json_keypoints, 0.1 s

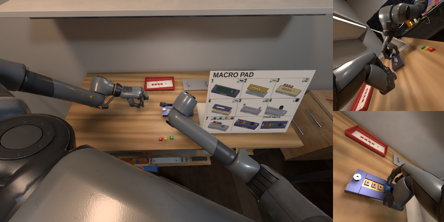R 510 101 29, 0 0 -100, 99 14 0, 5, tips 17 30 108, 25 58 109, 6 45 64, -13 42 57. L 450 287 58, 19 -36 -91, -43 81 -41, 0, tips 34 -48 86, 23 -37 119, 6 -44 75, -13 -40 67. Head 22 56. Camera 116 27 597, 52 21 -83, 37 -93 0
{"right": {"points": [509.7, 101.0, 148.8, 497.6, 99.0, 28.7, 522.8, 102.5, 28.8], "thumb": [17.0, 29.7, 107.7], "index": [24.9, 57.9, 109.0], "middle": [5.6, 45.2, 63.9], "ring": [-13.5, 42.2, 57.1]}, "left": {"points": [427.0, 329.6, 168.0, 445.4, 294.7, 54.2, 454.1, 278.5, 62.3], "thumb": [34.5, -47.8, 86.2], "index": [22.6, -36.7, 119.2], "middle": [5.6, -43.6, 75.1], "ring": [-13.1, -40.0, 66.9]}, "head": [0.382, 0.978]}

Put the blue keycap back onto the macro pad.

{"right": {"points": [510.0, 101.3, 145.9, 500.6, 99.6, 25.9, 520.5, 102.3, 26.0], "thumb": [17.6, 35.6, 105.5], "index": [24.0, 52.2, 106.0], "middle": [5.6, 45.3, 63.8], "ring": [-13.3, 41.5, 57.5]}, "left": {"points": [426.9, 329.5, 168.1, 445.3, 294.6, 54.3, 453.9, 278.5, 62.4], "thumb": [25.6, -45.8, 81.5], "index": [23.6, -46.6, 124.2], "middle": [5.6, -43.8, 75.2], "ring": [-13.0, -40.0, 66.8]}}
